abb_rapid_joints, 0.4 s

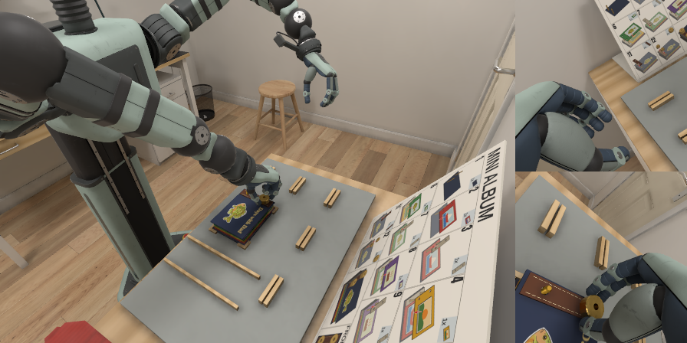R joints 121 17 34 108 6 2 -60, 482 -27 54, -1 0 -100, 53 85 0, 20, tips 8 23 104, 20 53 105, 6 57 105, -8 34 49. L joints 138 54 38 108 28 -11 -33, 533 210 193, -7 -42 -91, -99 16 0, 30, tips 13 -18 104, 18 -61 105, 3 -61 105, -11 -61 102. Torso joints 751. Base. Camera 709 -464 534, -37 68 -63, 91 42 -8
T_ROB_R: MoveAbsJ [120.5,17.1,34.1,108.2,6.0,2.2,-60.4], vmax, fine, tool0;
T_ROB_R: g_MoveTo 19.8;
T_ROB_R: Set_thumb [7.8,22.8,103.9];
T_ROB_R: Set_index [20.4,53.2,104.9];
T_ROB_R: Set_middle [5.7,57.2,105.5];
T_ROB_R: Set_ring [-8.2,34.0,48.7];
T_ROB_L: MoveAbsJ [138.2,54.4,37.9,107.7,27.8,-11.4,-33.3], vmax, fine, tool0;
T_ROB_L: g_MoveTo 30.1;
T_ROB_L: Set_thumb [12.6,-18.0,104.3];
T_ROB_L: Set_index [17.8,-60.5,105.1];
T_ROB_L: Set_middle [3.3,-60.8,105.1];
T_ROB_L: Set_ring [-10.7,-61.1,102.5];
Set_torso [751.5];
Set_base [0.0,0.0,0.0];

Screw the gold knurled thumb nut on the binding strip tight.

T_ROB_R: MoveAbsJ [118.1,14.9,30.5,96.1,-3.9,-23.8,-83.8], vmax, fine, tool0;
T_ROB_R: g_MoveTo 30.8;
T_ROB_R: Set_thumb [8.7,16.1,103.9];
T_ROB_R: Set_index [20.7,61.1,104.9];
T_ROB_R: Set_middle [5.7,63.6,105.4];
T_ROB_R: Set_ring [-8.2,34.0,50.7];
T_ROB_L: MoveAbsJ [138.3,54.5,37.8,107.8,27.8,-11.4,-33.4], vmax, fine, tool0;
T_ROB_L: g_MoveTo 30.3;
T_ROB_L: Set_thumb [12.7,-17.8,104.3];
T_ROB_L: Set_index [17.7,-60.3,105.1];
T_ROB_L: Set_middle [3.3,-60.5,105.1];
T_ROB_L: Set_ring [-11.0,-61.0,102.4];
Set_base [0.0,0.1,0.0];
